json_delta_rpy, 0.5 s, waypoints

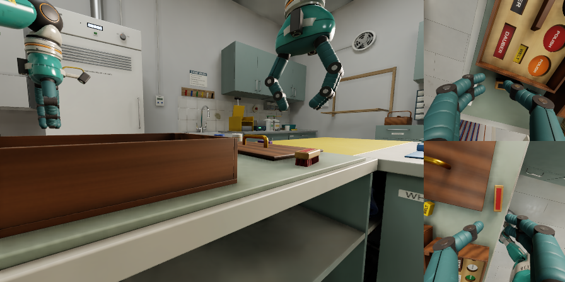R 455 -211 987, 0 0 -100, -77 -64 0, 37, tips 0 -28 146, 12 26 146, -12 26 146. L 618 311 953, 0 -1 -100, -77 -63 1, 30, tips 0 24 145, 12 -24 147, -12 -23 146. Base. Camera 182 -13 940, 99 -14 -9, -14 -99 0

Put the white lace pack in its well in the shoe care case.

{"right": {"position": {"x": -0.3, "y": -0.2, "z": 0.2}, "rotation": {"roll": 0.0, "pitch": 0.0, "yaw": 0.1}, "grip": 0.28, "thumb": {"thumb_x": 0.0, "thumb_y": 0.1, "thumb_z": 0.0}, "index": {"index_x": 0.0, "index_y": -0.7, "index_z": -0.1}, "middle": {"middle_x": 0.0, "middle_y": 0.1, "middle_z": -0.1}}, "left": {"position": {"x": 10.4, "y": 78.7, "z": -14.1}, "rotation": {"roll": 0.5, "pitch": 0.1, "yaw": -15.4}, "grip": 0.25, "thumb": {"thumb_x": 0.0, "thumb_y": 1.5, "thumb_z": 1.0}, "index": {"index_x": 0.0, "index_y": -0.3, "index_z": -1.2}, "middle": {"middle_x": 0.0, "middle_y": 0.0, "middle_z": -0.7}}, "base": {"forward": 0.1, "left": 0.1, "turn_left": 0.0}}
